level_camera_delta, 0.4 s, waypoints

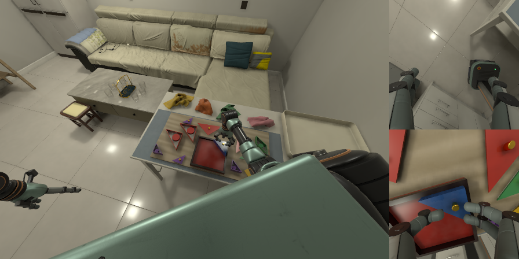R 193 770 412, 3 99 -14, 89 -9 -46, 32, tips 0 -25 130, 12 24 131, -12 24 131. L -573 606 69, 0 100 0, 94 0 34, 126, tips 0 75 145, 12 -74 147, -12 -74 147. Base. Head -20 56. Camera 1635, 0 83 56, 100 0 0

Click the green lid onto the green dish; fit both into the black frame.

R603502466507525498489t500505500i500494500m500494500 L500500500 B500500500
